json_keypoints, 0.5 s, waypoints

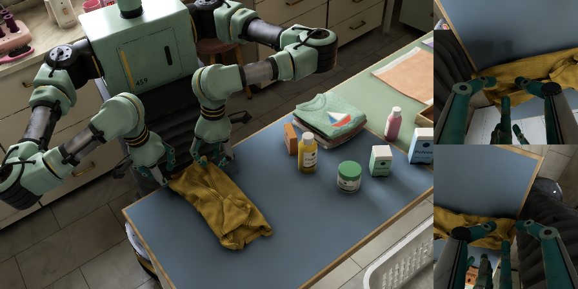R 361 -103 901, -3 17 -98, -99 12 5, 38, tips 0 -27 147, 24 13 147, -24 14 146. L 379 38 892, 2 -14 -99, 92 39 -4, 38, tips 0 27 146, 23 -13 146, -23 -13 147. Base. Camera 1124 -199 1704, -68 23 -70, 43 89 -12
{"right": {"points": [364.4, -124.0, 1018.9, 390.1, -106.8, 899.4, 332.4, -99.8, 902.2], "thumb": [0.0, -26.9, 146.8], "index": [23.6, 13.4, 146.6], "middle": [-23.6, 13.6, 146.5]}, "left": {"points": [376.9, 54.6, 1011.0, 406.0, 48.8, 891.2, 352.9, 26.6, 893.2], "thumb": [0.0, 26.9, 146.3], "index": [23.2, -13.4, 146.2], "middle": [-23.2, -13.3, 146.8]}, "base": [0.0, 0.0, 0.000]}

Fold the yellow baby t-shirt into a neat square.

{"right": {"points": [363.9, -123.0, 1018.3, 389.5, -105.9, 898.8, 332.0, -98.9, 901.5], "thumb": [0.0, -27.0, 146.8], "index": [23.6, 13.6, 146.6], "middle": [-23.7, 13.7, 146.4]}, "left": {"points": [322.7, 59.6, 999.9, 352.0, 50.7, 880.4, 298.8, 28.5, 882.9], "thumb": [0.0, 27.0, 146.3], "index": [23.3, -13.4, 146.1], "middle": [-23.4, -13.2, 146.7]}}
